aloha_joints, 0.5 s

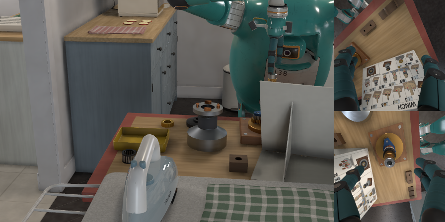R joints 117 69 -71 117 111 -94 -83, 407 -149 242, 0 0 -100, -93 36 0, 103, tips 0 -61 145, 12 59 147, -12 59 147. L joints 118 62 -64 95 -71 106 106, 479 151 303, 0 0 -100, 75 67 0, 126, tips 0 75 145, 12 -74 147, -12 -74 147. Torso joints 433. Camera 1777 -532 610, -93 4 -35, 4 100 0
[2.051, 1.075, -1.126, 1.664, -1.246, 1.852, 1.850, 1.00, 0.000, 0.075, 0.145, 0.012, -0.074, 0.147, -0.012, -0.074, 0.147, 2.035, 1.208, -1.237, 2.046, 1.935, -1.644, -1.454, 0.82, 0.000, -0.061, 0.145, 0.012, 0.059, 0.147, -0.012, 0.059, 0.147, 0.433]

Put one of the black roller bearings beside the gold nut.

[2.051, 1.075, -1.126, 1.664, -1.245, 1.852, 1.850, 1.00, 0.000, 0.075, 0.145, 0.012, -0.074, 0.147, -0.012, -0.074, 0.147, 1.974, 1.202, -1.257, 2.085, 1.871, -1.594, -1.438, 0.52, 0.000, -0.045, 0.146, 0.012, 0.037, 0.146, -0.012, 0.037, 0.146, 0.433]
